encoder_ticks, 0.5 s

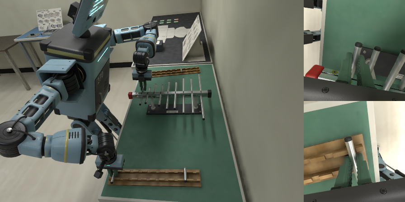R joints 102 100 -112 121 78 -71 -69, 250 -498 26, -9 1 -100, -100 -4 9, 10. L joints 108 19 -98 120 92 -82 9, 318 28 128, -8 -1 -100, 100 -1 -7, 10. Torso joints 479. Base. Camera 581 -953 808, -17 77 -61, 98 12 -12
3207,3191,771,3429,2941,1236,1257,10,3279,2268,932,3408,3094,1120,2154,10,479,0,0,2048

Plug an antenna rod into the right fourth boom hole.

3207,3191,770,3428,2941,1236,1256,0,3276,2234,938,3383,3097,1117,2163,0,479,0,0,2048
